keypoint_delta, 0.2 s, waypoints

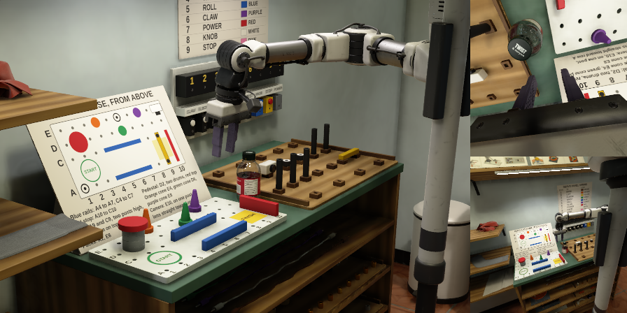R -24 438 1636, -11 99 7, -58 -1 -81, 44. Base. Camera 568, 0 27 96, 100 -1 0

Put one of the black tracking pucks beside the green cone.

R550503589502500500502501500 B500500500
